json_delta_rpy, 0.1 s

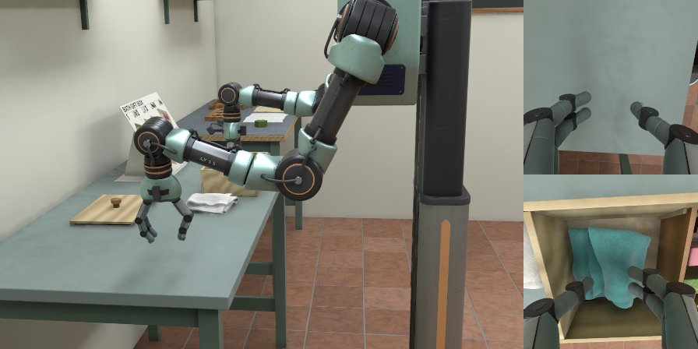R 477 -483 82, 0 0 -100, -1 -100 0, 43, tips 0 -30 145, 12 29 147, -12 30 146. L 512 197 85, -1 -17 -98, -100 -1 1, 50, tips 0 34 146, 12 -33 147, -12 -33 147. Base. Camera 110 1551 563, 13 -96 -24, -99 -13 -2

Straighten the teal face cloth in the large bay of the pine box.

{"right": {"position": {"x": 0.2, "y": 1.3, "z": -3.1}, "grip": 0.26, "thumb": {"thumb_x": 0.0, "thumb_y": 2.7, "thumb_z": 0.1}, "index": {"index_x": 0.0, "index_y": -4.1, "index_z": -0.6}, "middle": {"middle_x": 0.0, "middle_y": -3.2, "middle_z": 0.0}}}
